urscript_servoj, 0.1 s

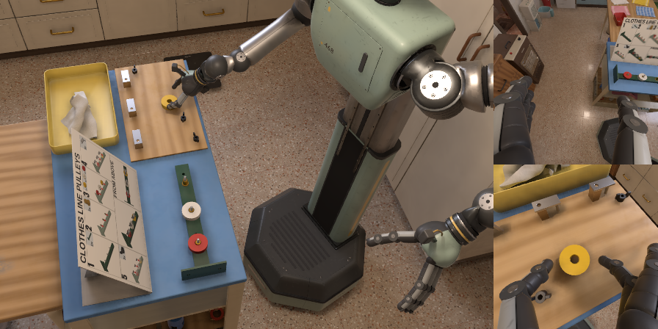R joints -35 23 5 113 20 -53 125, 369 -486 54, 47 -45 -76, -65 -76 5, 71, tips 0 -45 145, 23 102 129, 0 44 146, -23 103 129. L joints 49 138 -61 137 -18 13 -172, 391 475 467, 72 -15 -68, -27 -96 -7, 126, tips 0 76 145, 23 -74 147, 0 -74 147, -23 -74 147. Torso joints 942. Base. Camera 912 602 1431, -36 -43 -83, -82 56 7
servoj([-0.6067, 0.4049, 0.0863, 1.9801, 0.3434, -0.9221, 2.1864]) # right
rq_move(112) # right
set_thumb([0.000, -0.045, 0.145]) # right
set_index([0.023, 0.102, 0.129]) # right
set_middle([0.000, 0.044, 0.146]) # right
set_ring([-0.023, 0.103, 0.129]) # right
servoj([0.8596, 2.4168, -1.0618, 2.3987, -0.3199, 0.2353, -3.0105]) # left
rq_move(0) # left
set_thumb([0.000, 0.076, 0.145]) # left
set_index([0.023, -0.074, 0.147]) # left
set_middle([0.000, -0.074, 0.147]) # left
set_ring([-0.023, -0.074, 0.147]) # left
set_torso([0.942])
set_base([0.000, 0.000, 0.0000])

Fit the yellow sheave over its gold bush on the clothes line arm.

servoj([-0.5717, 0.4086, 0.0732, 1.9101, 0.3247, -0.8862, 2.2092]) # right
rq_move(110) # right
set_middle([0.000, 0.044, 0.147]) # right
servoj([0.8601, 2.4180, -1.0610, 2.3985, -0.3201, 0.2370, -3.0099]) # left
set_base([0.000, 0.000, 0.0002])
